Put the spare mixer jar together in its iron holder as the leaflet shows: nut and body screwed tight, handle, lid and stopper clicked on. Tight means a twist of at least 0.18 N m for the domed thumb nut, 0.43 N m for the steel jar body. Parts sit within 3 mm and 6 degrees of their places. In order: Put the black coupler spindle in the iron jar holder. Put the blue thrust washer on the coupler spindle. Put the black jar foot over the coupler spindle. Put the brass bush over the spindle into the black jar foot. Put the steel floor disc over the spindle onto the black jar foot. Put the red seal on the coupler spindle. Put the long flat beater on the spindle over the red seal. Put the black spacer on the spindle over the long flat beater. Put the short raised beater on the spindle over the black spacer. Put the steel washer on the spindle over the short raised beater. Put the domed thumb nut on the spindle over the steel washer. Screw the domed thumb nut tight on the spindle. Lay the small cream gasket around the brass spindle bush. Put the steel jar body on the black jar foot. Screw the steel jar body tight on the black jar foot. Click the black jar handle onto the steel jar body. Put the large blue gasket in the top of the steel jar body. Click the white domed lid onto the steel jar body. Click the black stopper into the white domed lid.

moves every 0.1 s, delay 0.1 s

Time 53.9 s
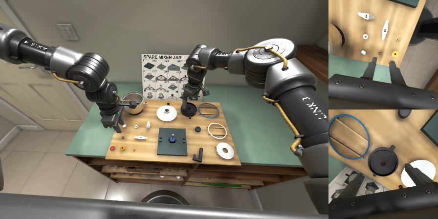C549 R540632377500600501431501428110e571542326 L450620325500600500496500400034e398518320

R502527499500500501500
R501524500
R500518500
R499510500
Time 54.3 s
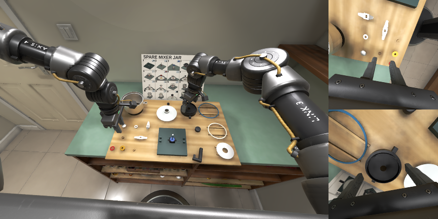C549 R540642377499600502431500428110e571549327 L450620325500600500496500400034e398518320

R499505500
hold
hold
R500500499500500500460
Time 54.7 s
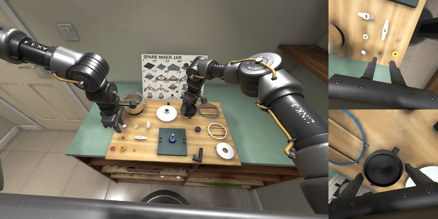C549 R540645377499600502431501428110e571551327 L450620325500600500496500400034e398518320

R500500499500500500460
R500499500500500500460
R500499500500500500460
R500499500500500500490
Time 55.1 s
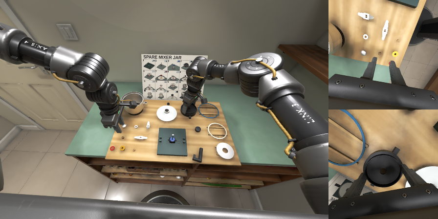C549 R540645377499600502431501428091e571551327 L450620325500600500496500400034e398518320

R500499500500500500490
R500499500500500500490
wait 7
R500488498500499500500
R498476494500496500500
R491467483500486500500e513468497
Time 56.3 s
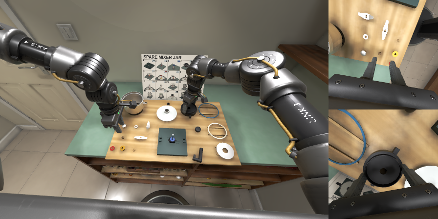C549 R540642376499600502432501427091e571550327 L450620325500600500496500400034e398518320

R484466468499476500500
R477467456499466499500
R472470449499460499500
R470475444499456499500
